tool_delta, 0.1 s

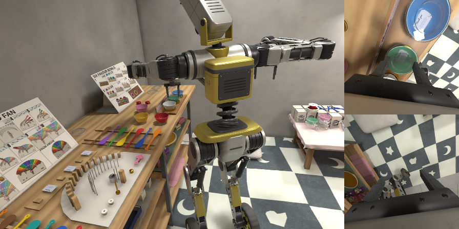R 539 386 1250, 0 100 0, 92 0 -39, 95. L -36 483 1334, 0 100 0, 100 0 -1, 62. Base. Camera 552, -4 43 90, 100 9 0

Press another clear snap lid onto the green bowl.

R500500500 L500500500500500500506 B500500500
